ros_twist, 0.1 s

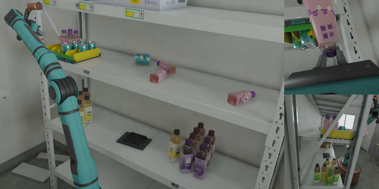R 504 615 671, 86 0 -52, 0 100 0, 30. Base. Camera -874 -625 1043, 85 33 -40, 38 -92 5

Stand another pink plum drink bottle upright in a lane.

twist: {linear: {x: 0.066, y: 0.027, z: 0.051}, angular: {x: 0.01, y: -0.75, z: 0.03}}
gripper: {position: 0.000}
cmd_vel: {linear: {x: 0.000, y: 0.000}, angular: {z: 0.00}}
